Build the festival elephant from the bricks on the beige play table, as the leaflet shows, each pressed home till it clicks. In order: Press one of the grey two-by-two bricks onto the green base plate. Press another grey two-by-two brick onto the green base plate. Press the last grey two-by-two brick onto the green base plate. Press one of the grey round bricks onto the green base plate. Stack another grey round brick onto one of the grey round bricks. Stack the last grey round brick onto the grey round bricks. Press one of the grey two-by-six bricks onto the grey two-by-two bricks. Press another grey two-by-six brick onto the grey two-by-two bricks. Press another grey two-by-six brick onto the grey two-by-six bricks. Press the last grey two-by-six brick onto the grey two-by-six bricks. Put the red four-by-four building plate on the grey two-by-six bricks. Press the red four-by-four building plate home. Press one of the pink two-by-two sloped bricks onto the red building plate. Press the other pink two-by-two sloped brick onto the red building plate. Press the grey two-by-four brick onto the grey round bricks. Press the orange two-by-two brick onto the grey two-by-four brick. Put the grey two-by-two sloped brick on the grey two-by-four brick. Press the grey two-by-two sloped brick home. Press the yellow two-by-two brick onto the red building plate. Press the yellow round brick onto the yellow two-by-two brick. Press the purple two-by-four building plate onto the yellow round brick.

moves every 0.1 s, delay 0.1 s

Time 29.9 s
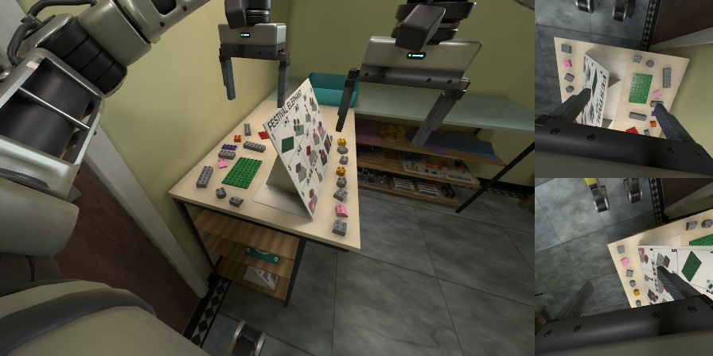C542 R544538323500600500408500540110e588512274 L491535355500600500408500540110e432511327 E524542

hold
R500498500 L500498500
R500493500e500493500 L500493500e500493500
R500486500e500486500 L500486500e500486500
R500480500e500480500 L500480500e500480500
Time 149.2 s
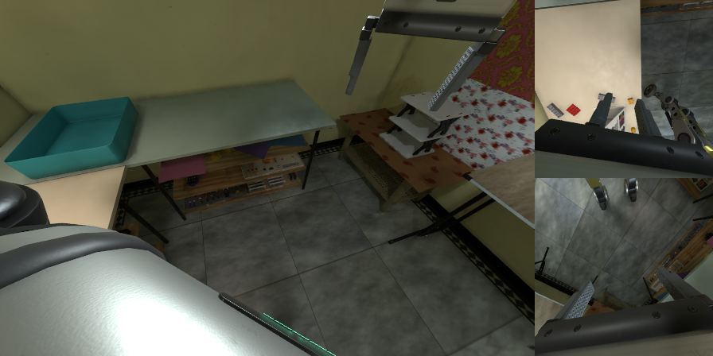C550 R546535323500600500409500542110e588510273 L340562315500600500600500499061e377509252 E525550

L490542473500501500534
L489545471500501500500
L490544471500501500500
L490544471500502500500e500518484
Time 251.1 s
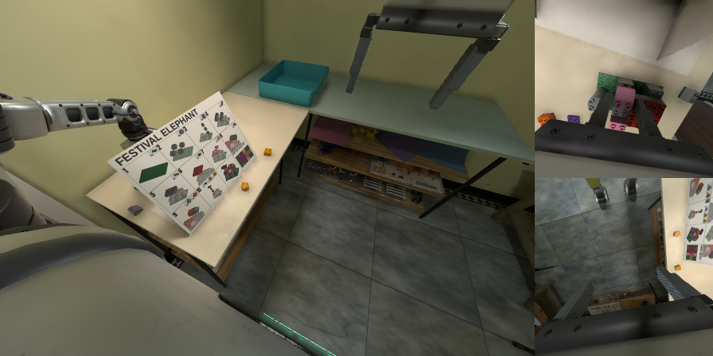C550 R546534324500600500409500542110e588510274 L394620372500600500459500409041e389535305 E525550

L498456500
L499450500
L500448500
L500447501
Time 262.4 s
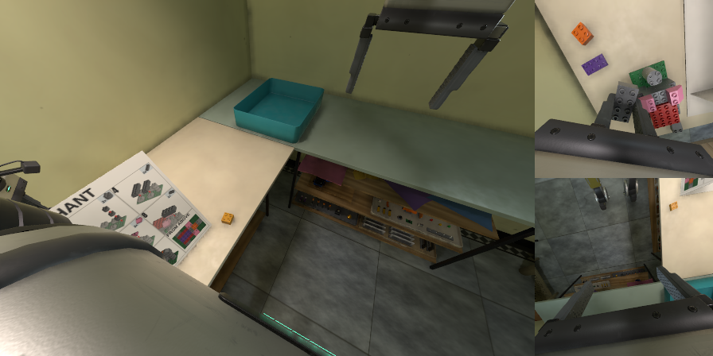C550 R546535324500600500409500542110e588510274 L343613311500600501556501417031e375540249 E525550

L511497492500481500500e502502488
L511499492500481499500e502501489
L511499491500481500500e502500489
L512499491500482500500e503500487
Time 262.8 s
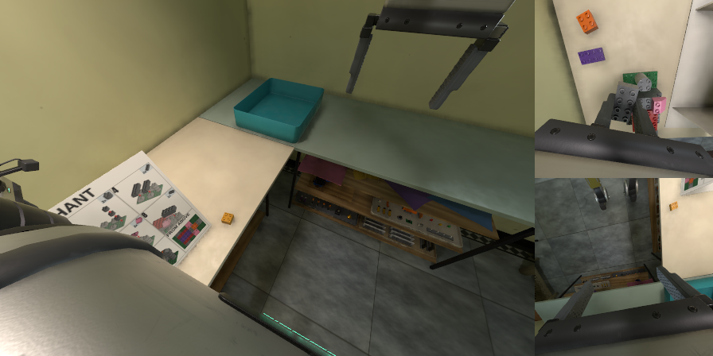C550 R546534324500600500409500542110e588510274 L348612308500600500577501437031e376540244 E525550

L512499491500483500500e503500488
L512500491500485499500e503500489
L514501490500490499500e504501487
L515503489500494500500
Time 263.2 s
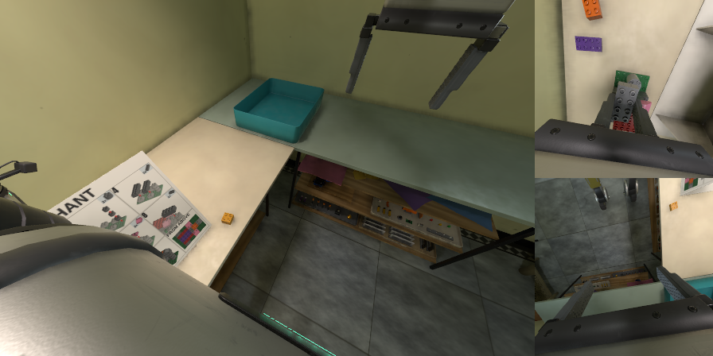C550 R546535324500600500409500542110e588510274 L353612304500600501589500454031e378540238 E525550

L510506492
L504508497
L500506500
hold
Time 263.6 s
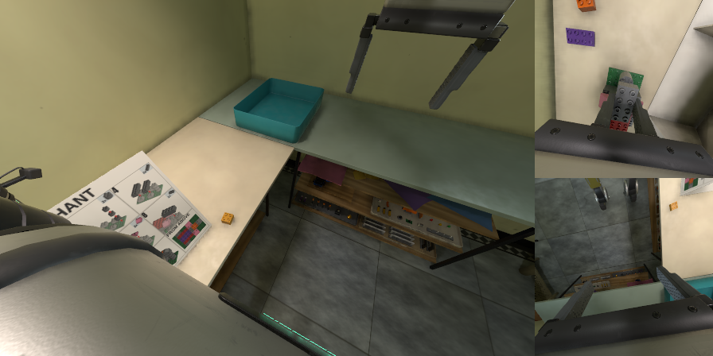C550 R546535324500600500409500542110e588510274 L356615302500600500590500456031e379540236 E525550

L500500500
hold
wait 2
L501507501
L502512502
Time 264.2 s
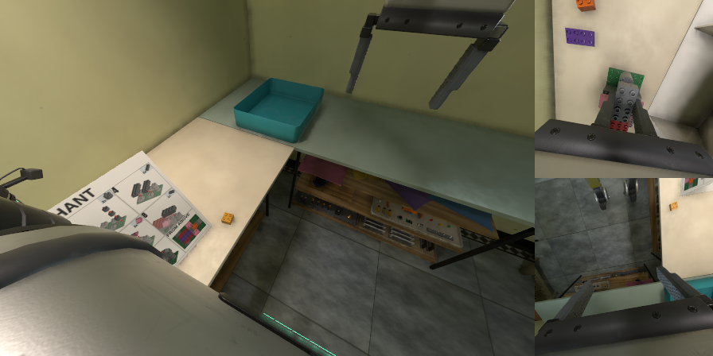C550 R546534324500600500409500542110e588510274 L356615302500600500590500456031e379541236 E525550

L502511502
L500506501500499500500
hold
L500501500
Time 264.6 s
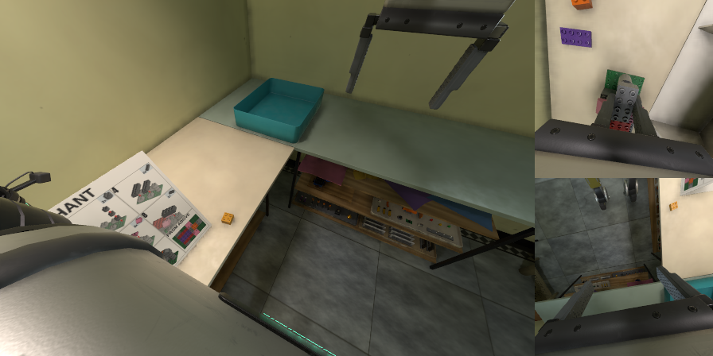C550 R546534324500600500409500542110e588510274 L356619302500600500590500457031e378542237 E525550

L501502500
hold
L500501500
hold
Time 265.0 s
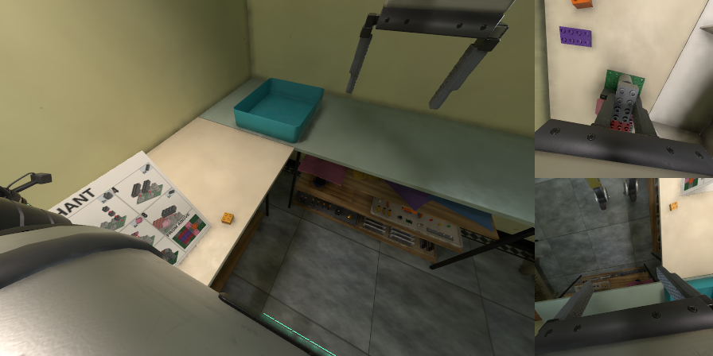C550 R546535324500600500409500542110e588510274 L356620302500600500590500457031e378542237 E525550

hold
hold
L499505500
L499509499
L499508499500501500500
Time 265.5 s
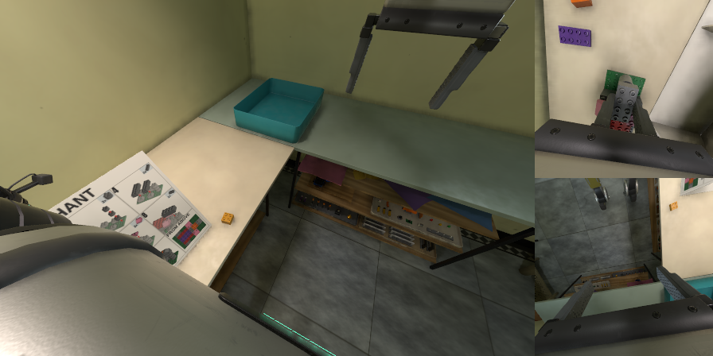C550 R546534324500600500409500542110e588510274 L356622302500600500590500457031e378542238 E525550

L499505499e501505500
L500503500
hold
L500502500
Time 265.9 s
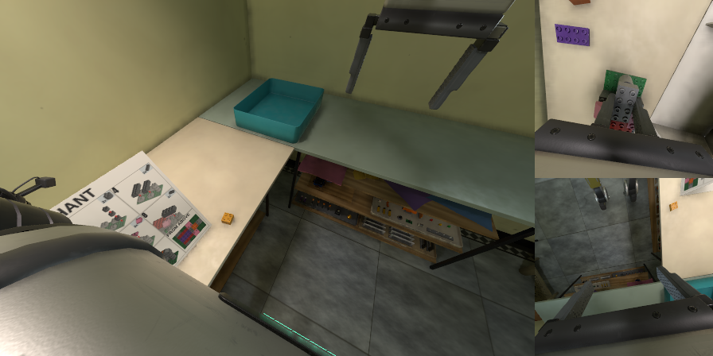C550 R546535324500600500409500542110e588510274 L356623302500600501590500456031e378544238 E525550

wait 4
L500501500499499500500
L500500501
L500501501499499500500
L501502500
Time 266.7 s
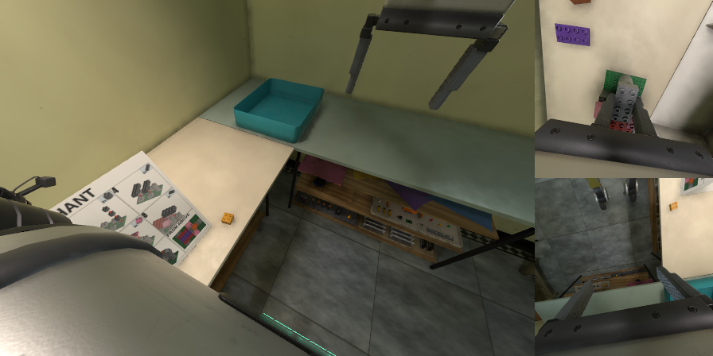C550 R546535324500600500409500542110e588510274 L356623302500600500590500457031e378544238 E525550

hold
L501502500
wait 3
L500507499
L500511499
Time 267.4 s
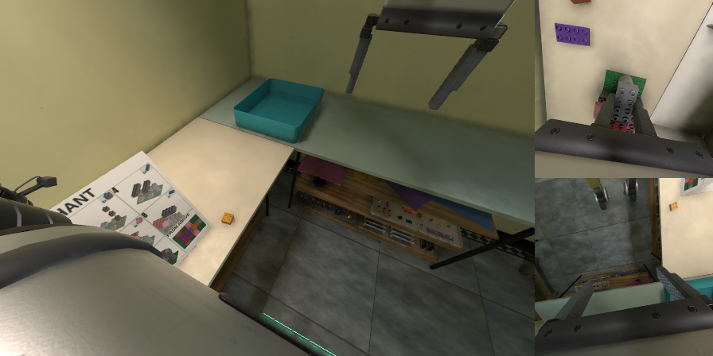C550 R546535324500600500409500542110e588510274 L356623303500600500590500457031e378544239 E525550

L499511499
hold
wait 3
L500505499
L500502499500500499515
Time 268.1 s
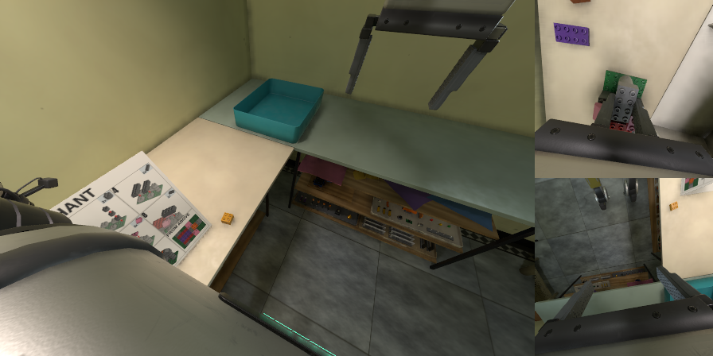C550 R546535324500600500409500542110e588510274 L356624303500600500590500457031e378544239 E525550

L500501499500500499510
hold
hold
L500497500
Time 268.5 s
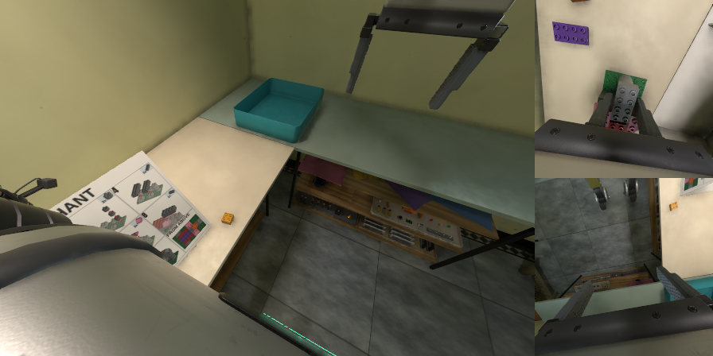C550 R546534324500600500409500542110e588510274 L356624302501600500590500457041e378544238 E525550

L500488500
L500477501499502500500e500493496
L498470509499507501500e497490504
L496471518498512501510e494490515
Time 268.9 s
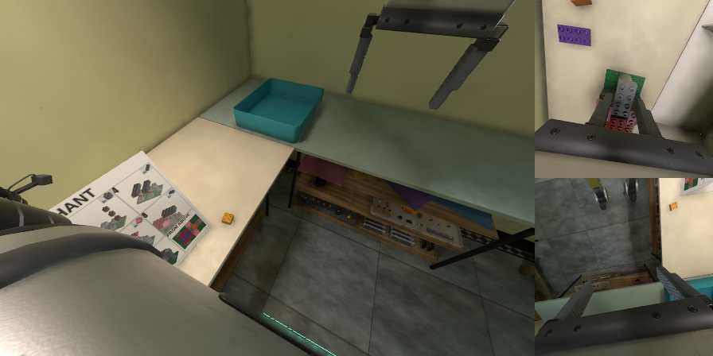C550 R546534324500600500409500542110e588510274 L356618303500600500589499455041e378541238 E525550

L495478525498516502500e493492522
L495487526497518502500
L494492526497519502500
L494495526498519502500
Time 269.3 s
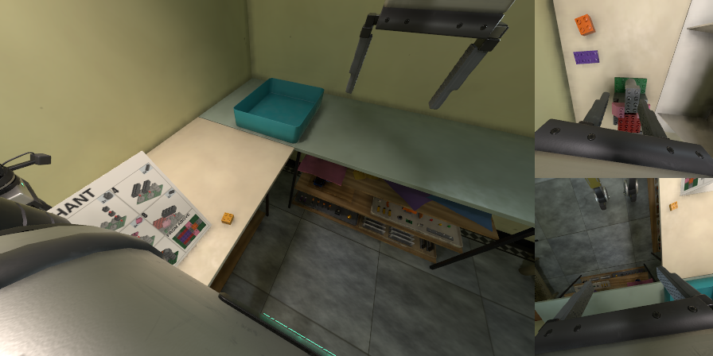C550 R546535324500600500409500542110e588510274 L354609313497600496576500435051e375538249 E525550

L495497526498519503500
L495498527498519503500
L494499528498519503500e500500526
L494499527499519503500
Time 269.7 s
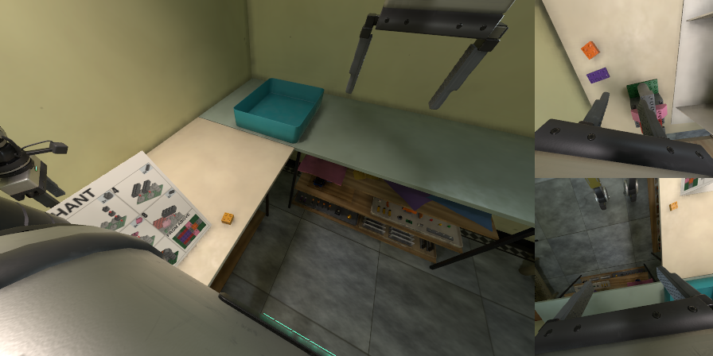C550 R546535324500600500409500542110e588510274 L351608324492600495555500416051e374536261 E525550

L494501528499519503500
L495504527499519503500
L496507527499519503500
L496510525500519504500
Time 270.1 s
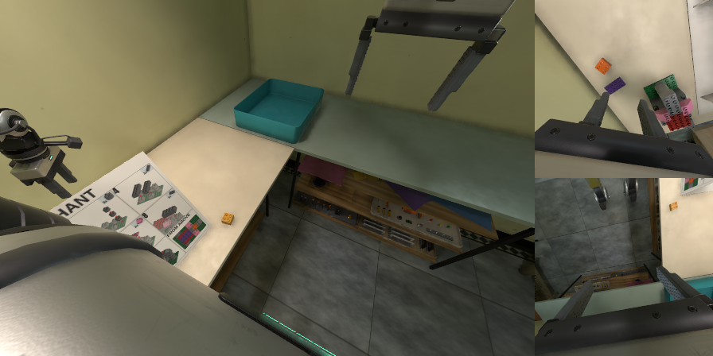C550 R546535324500600500409500542110e588510274 L349609336487599496529500404051e375535273 E525550

L495513524500519504500
L495517522500519503500
L496521520500518503500
L497525516500516503500
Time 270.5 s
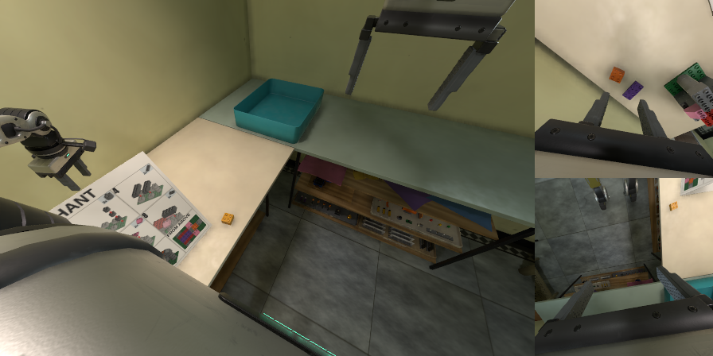C550 R546535324500600500409500542110e588510274 L347616346482598500502500400051e378534284 E525550

L498528513501510502500
L498527510501505501500
L499521505
L500514501e506503511
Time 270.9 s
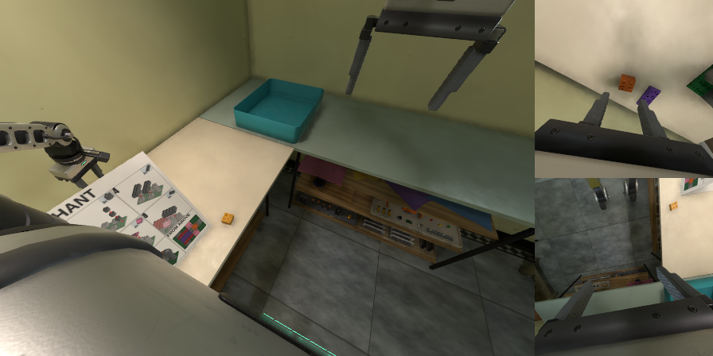C550 R546535324500600500409500542110e588510274 L346627351479598503488500401051e383533295 E525550

L500507499e502504503
hold
L500500500
hold
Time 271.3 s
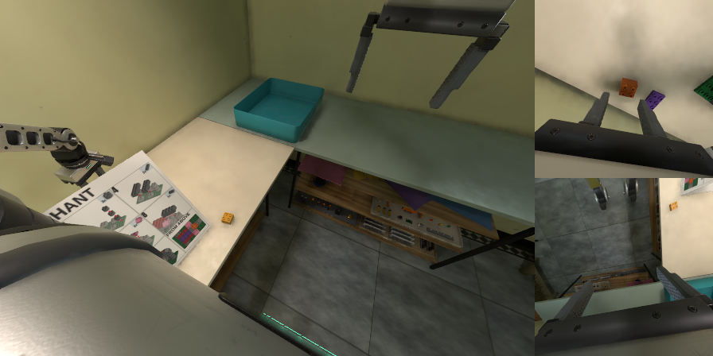C550 R546534324500600500409500542110e588510274 L346629351479598503488500401051e383533296 E525550

hold
L500509496
L500517493
L500520494
L499518497
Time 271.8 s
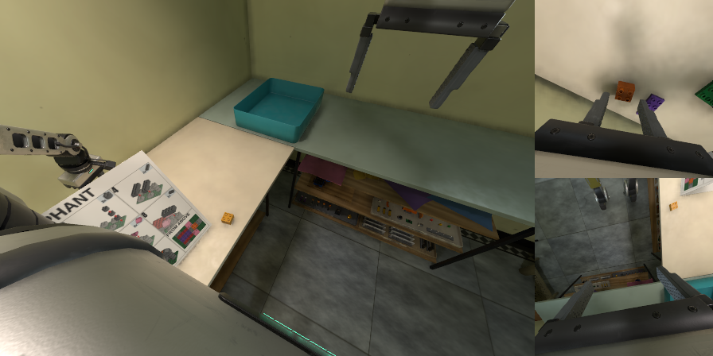C550 R546534324500600500409500542110e588510274 L346635349479598503488500401051e385534299 E525550

L499513499e506509508
L500508500e503506503
Le500504500
L501501501500500499500
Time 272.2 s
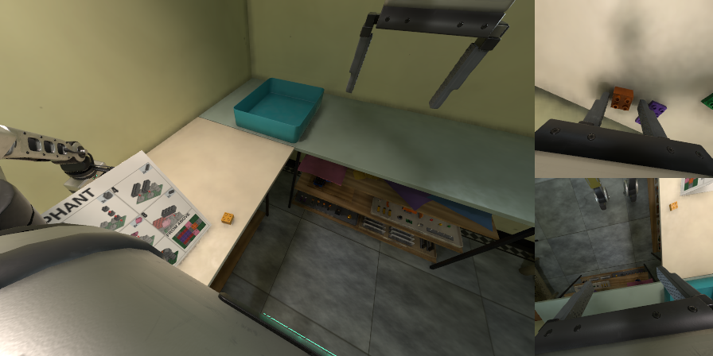C550 R546534324500600500409500542110e588510274 L346639349479598503488500401051e386537301 E525550

hold
L500500500500500500460
L500500500500500500460
L500500500500500500461
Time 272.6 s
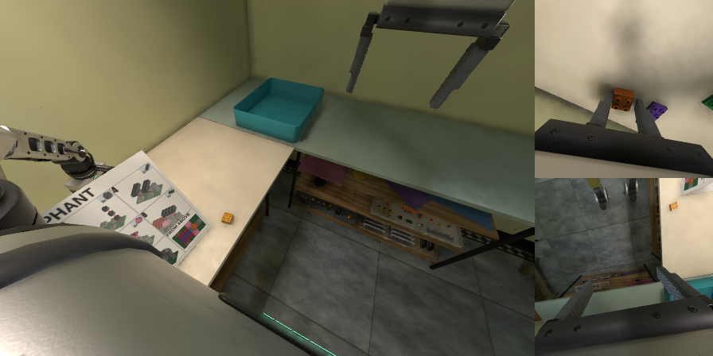C550 R546534324500600500409500542110e588510274 L346639348480598503488500401031e386537301 E525550

L500500500
hold
hold
L501487500
L502474499
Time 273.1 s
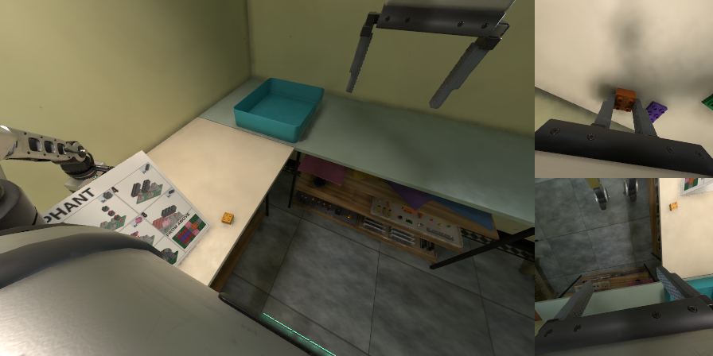C550 R546534324500600500409500542110e588510274 L346637348480598502488500401031e385536300 E525550

L503465491500502500500
Re500500500 L504461481500504500500e478484452
L505459470500507500500e480483444
L505460462499509500500
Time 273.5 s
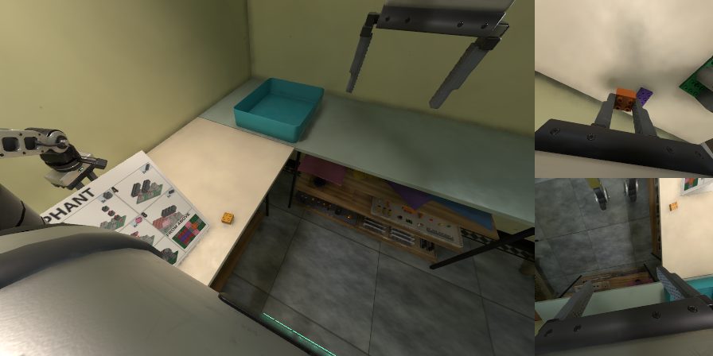C550 R546534324500600500409500542110e588510274 L348621341480598504483500402031e376529280 E525550

L507469455500510500500
L507479449500511500500
L507490448500511499500e501485446
L507497448499511499500e505487450
